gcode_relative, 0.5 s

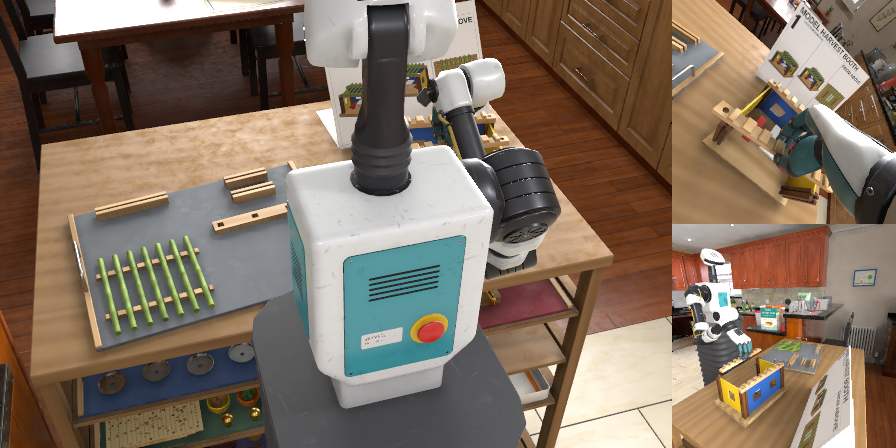R 555 -329 192, -1 0 -100, 100 1 -1, 14, tips 13 30 124, 21 59 125, 4 58 125, -13 57 122, -27 56 109. Base. Camera -670 217 1076, 75 -19 -64, -26 -97 -2

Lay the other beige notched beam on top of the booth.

G91 G1 X-5.2 Y-6.5 Z-5.5 A-1.1 B0.1 C-4.7 S0.1
M100 (thumb) 1.1 -0.8 0.0
